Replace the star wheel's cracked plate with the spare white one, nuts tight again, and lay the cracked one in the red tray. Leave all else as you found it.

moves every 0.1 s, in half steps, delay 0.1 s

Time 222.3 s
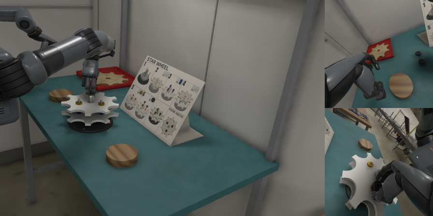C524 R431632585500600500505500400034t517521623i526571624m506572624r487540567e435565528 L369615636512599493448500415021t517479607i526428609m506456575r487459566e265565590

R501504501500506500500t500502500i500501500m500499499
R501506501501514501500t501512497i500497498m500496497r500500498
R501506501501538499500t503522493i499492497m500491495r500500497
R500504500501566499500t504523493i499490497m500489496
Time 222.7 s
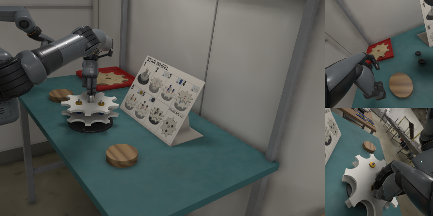C524 R431633585500600500507500400027t516525624i525567625m506569625r487540566e435564529 L369615635512599493448500415021t517479607i526428609m506456575r487459566e265565590

R499504499500590500500t505524492i499487496m500485495r500500497
R500502497500602500500r500500497
R500502497500592500500t509524493
R499502499500570500500t512524493i499488497r500500497
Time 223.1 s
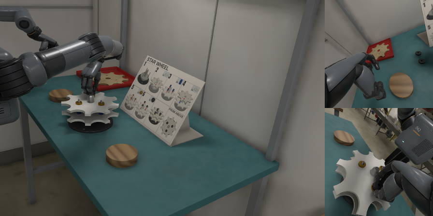C524 R431633585501600500449500414024t510527622i525566624m506568624r487541562e441570525 L369615636512599493448500415021t517479607i526428609m506456575r487459566e265565590

R499502501500540500500t515525492
hold
Rt516526492i499490497r500501498
hold
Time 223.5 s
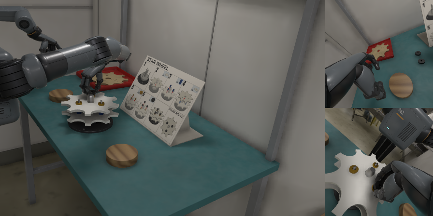C524 R431633584501600499425500433023t512527623i525564624m506568624r487541559e447570521 L369615635512599493448500415021t517479607i526428609m506456575r487459566e265565590

R499502504501504501500
Rt508524492r500501499
hold
R496502504500508500500
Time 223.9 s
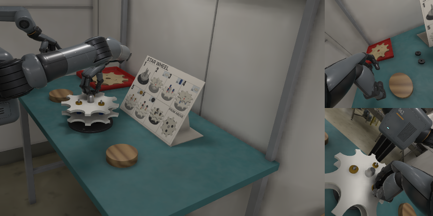C524 R431633584500600500425500434023t516527623i525564624m506568624r487542558e447570520 L369615635512599493448500415021t517479607i526428609m506456575r487459566e265565590

R496502504500530500500
R496502504500554500500
R496502504500560500500e531490461
R496502507500554500500
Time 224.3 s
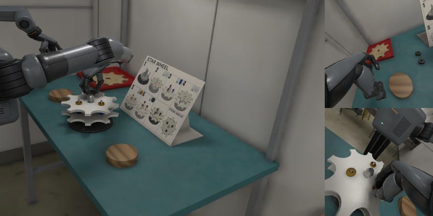C524 R431633584501600499417500444023t515527623i525563624m506569624r487542557e450570517 L369615635512599493448500415021t517479607i526428609m506456575r487459566e265565590

R496502510500536500500t511525492i499494498m500484494r500501499
hold
hold
R496502510503532500500
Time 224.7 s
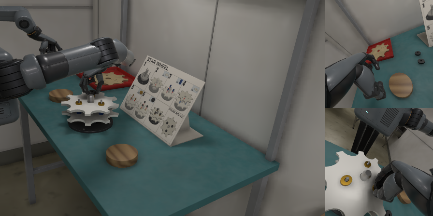C524 R431633583501600499404500471023t514527623i525562623m506570625r486543556e454568512 L369615635512599493448500415021t517479607i526428609m506456575r487459566e265565590

R496502510501560499500 L499502504
R499502510500564500500t512525491
R499502513503556500500t503523492i500494498m500485495
R500500517503536500500t496518493m500484495
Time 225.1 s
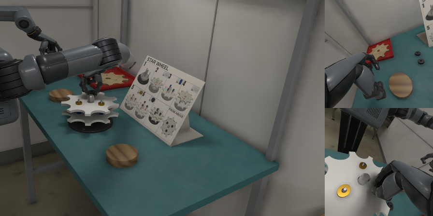C524 R430633582501600499400501500016t522532622i525559623m506570624r486543556e458567504 L369615635512599493448500415021t517479607i526428609m506456575r487459566e265565590

R504500518t496518494i500496499
Rm500484495
R506500520501506499500i500496499m500483495
Rt497518493m500482495
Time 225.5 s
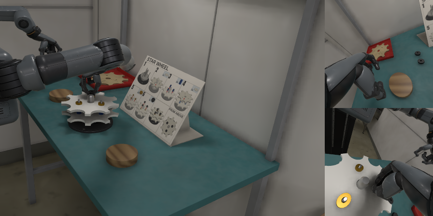C524 R430633582500600499401500514012t522535622i524556622m506569624r486543556e460566500 L369615635512599493448500415021t517479607i526428609m506456575r487459566e265565590

hold
Rt498519493i500496499
Rt496511496i500501500m500488496r500499502
R506498520t495496500i501511502m500498498r500499505
R506494520t494486501i502518502m500505499r500497507
R506488520t494484501i502518502m500506499r500500506
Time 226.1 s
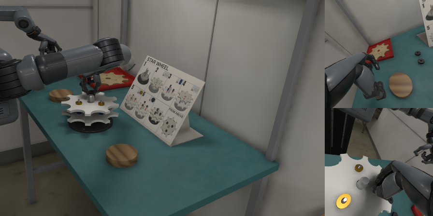C524 R430633582500600499401500515015t522533622i525558623m506570625r487542558e460565500 L368615635512599493448501415021t517479607i526428609m506456575r487459566e265565590

R504470516500498500500t492485501i501512501m500506500r500499505
R500458503500488500500t497493500i500504500m500503500r500499504
R500454497500456500500t500499500i500499500m500500501
R503462500500420500500t501502500m500499500 L501498496
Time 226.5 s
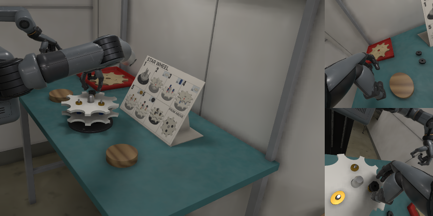C524 R430627586500600500401500512043t516516623i526577625m506576624r487541566e459563502 L369615636512599493448500415021t517479607i526428609m506456575r487459566e265565590

R501480510499400501500i500499500m500499500e440510590
R500498511497396500500
R499504510499392499500
R499502507500392500500 L496498499
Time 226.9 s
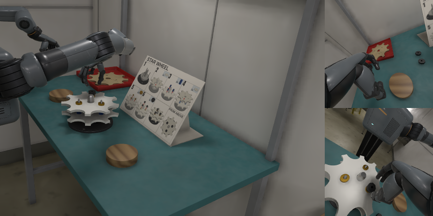C524 R431623586500600500415500447040t517518623i526575625m506575624r487540567e448565518 L369615636512599493448500415021t517479607i526428609m506456575r487459566e265565590

R499502504500394500500
R501504507499394499500e436474538
R504504516499392499500
R504502521499394499500
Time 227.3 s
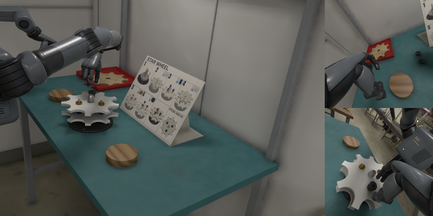C524 R431623588499600501470501405040t517518623i526575625m506575624r487540567e434564529 L369615636512599493448500415021t517479607i526428609m506456575r487459566e265566590

R505504528499392499500
R511504537500392500500
R512504547500392500500
R514504557501394499500e486462491
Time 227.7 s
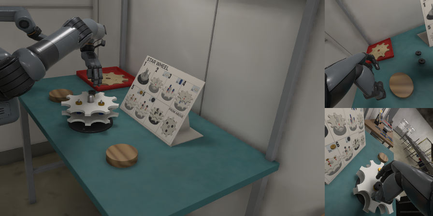C524 R432624593500600500548500412040t517518623i526575625m506575624r487540567e427557531 L368615636512599493448500415021t517479607i526428609m506456575r487459566e265566590

R514506565501394499500
R515506572500394500500
R516506576501392501500
R519510576501392501500
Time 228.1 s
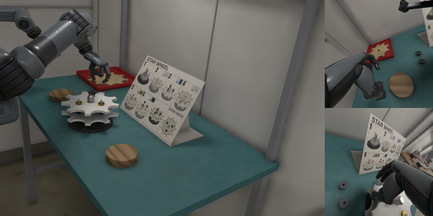C524 R435625606500600499596500473040t517518623i526575625m506575624r487540567e426552529 L368615636512599493448500415021t517479607i526428609m506456575r487459566e265565590

R518532572501396501500
R515558569501402501500
R512588550503432500500
R508604526503462500500
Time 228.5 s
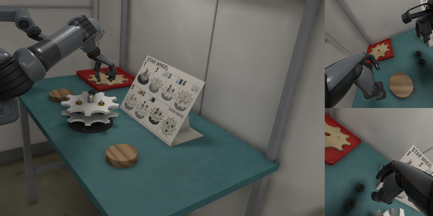C524 R438630622500600498587501549040t517518623i526575625m506575624r487540567e434557527 L369615636512599493448500415021t517479607i526428609m506456575r487459566e265565590

R501588510503484500500 L500500500
R499560501
R499528499
hold
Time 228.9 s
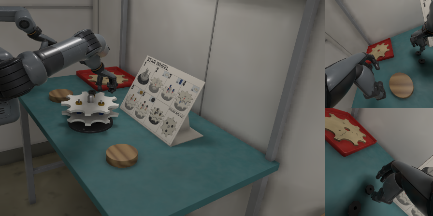C524 R439650627501600499572500569040t517518623i526575625m506575624r487540567e435568529 L369615636512599493448500415021t517479607i526428609m506456575r487459566e265565590

R501502499
hold
hold
hold
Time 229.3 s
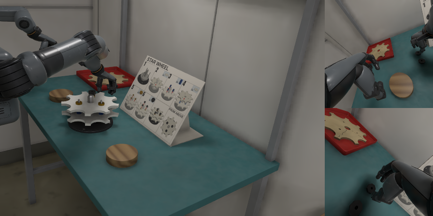C524 R439651627501600499572500569040t517518623i526575625m506575624r487540567e435568529 L369615636512599493448500415021t517479607i526428609m506456575r487459566e265565590

hold
R497514500
R496528501500498500500
R496536501
R499534501
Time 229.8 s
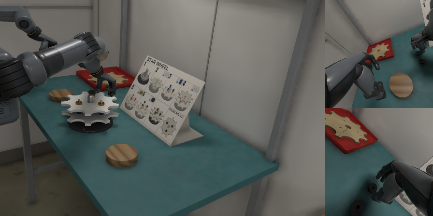C524 R439654627501600499572500569040t517518623i526575625m506575624r487540567e435570530 L369615636512599493448500415021t517479607i526428609m506456575r487459566e265565590

R500530500
R500524500
R499514499
hold
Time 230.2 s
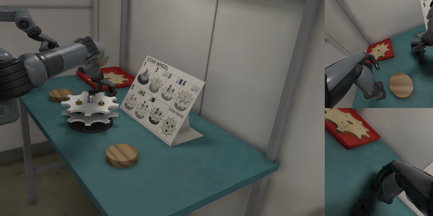C524 R439661628501600499572500570040t517518623i526575625m506575624r487540567e434574531 L369615636512599493448500415021t517479607i526428609m506456575r487459566e265565590

R501500499
hold
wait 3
Rt500505500i499495500m500495500
R503498500t500510500i499489500m500489500
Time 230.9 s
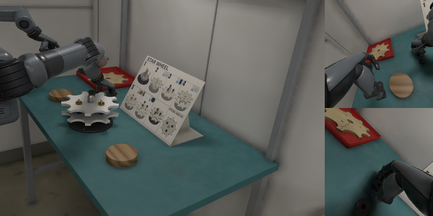C524 R439661627501600499572500570040t517518623i526575625m506575624r487540567e434574531 L369615636512599493448500415021t517479607i526428609m506456575r487459566e265565590

Rt500511500i499488500m500488500
Rt500509500i500495500m500495500
Rt501504499i500498499m500499499
Rt502514496i500494498m500495497r500500498
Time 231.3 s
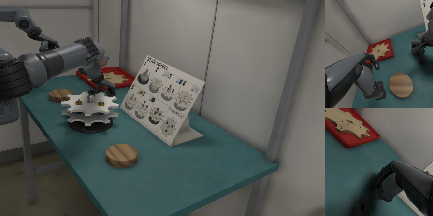C524 R439661628501600499572500570027t516524624i525567625m506567625r487540567e434574531 L369615636512599493448500415021t517479607i526428609m506456575r487459566e265565590

Rt503523492i499488496m500489495r500500497
Rt502525492i499487496m500488495r500500497
Rt502525492i499485496m500487495r500500497
R499494499r500500497
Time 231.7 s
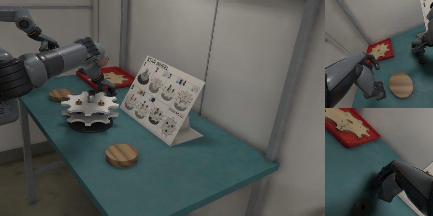C524 R439661628501600499572500570025t517526623i525567625m506567624r487540565e434574531 L369615636512599493448500415021t517479607i526428609m506456575r487459566e265565590

R499480499r500500497
R500462500r500500497
R500436500e504460490
R500412497500498500500r500501497e506442483
